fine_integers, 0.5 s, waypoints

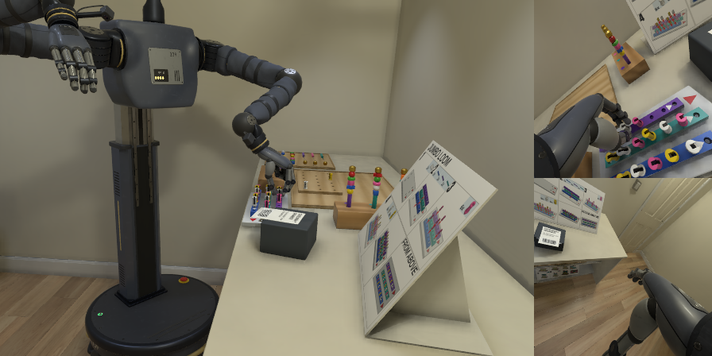R 415 -400 351, 0 0 -100, 98 -18 0, 96, tips 15 -30 113, 21 123 113, 4 124 114, -13 124 110, -29 118 91. L 546 106 59, 3 1 -100, -73 -68 -3, 10, tips 14 -35 125, 24 -58 126, 6 -61 125, -10 -43 58, -22 -41 52. Base. Camera 1311 -761 410, -66 70 -26, 72 69 4
41500,-40005,35124,24087,20136,-23,9600,1489,-2991,11271,2128,12294,11327,421,12397,11442,-1259,12411,11004,-2893,11840,9105,54601,10638,5911,-28624,12522,-398,1011,1439,-3465,12476,2376,-5844,12593,570,-6109,12498,-997,-4265,5793,-2155,-4094,5205,0,0,0

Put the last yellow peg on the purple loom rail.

41532,-40034,35177,24143,20179,20,9600,1481,-3017,11250,2130,12341,11281,425,12346,11422,-1253,12393,11052,-2922,11958,8977,54706,10642,6300,-28626,12522,-404,1756,1539,-3052,12447,2376,-6334,12492,668,-6332,12498,-994,-4152,6280,-2172,-4002,5633,-2,3,13
